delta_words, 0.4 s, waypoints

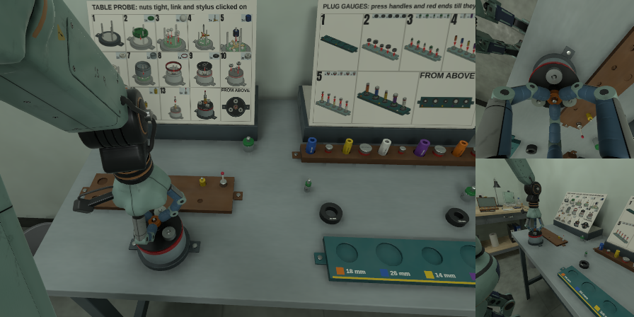R -167 499 314, 0 100 0, 5 0 100, 16, tips 0 -16 131, 15 7 131, -13 8 131. Base. Camera 1467, -2 72 69, 100 2 0

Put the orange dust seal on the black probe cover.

R left 1 down 8 close 15t500509493i485494490m512490490 B500500500
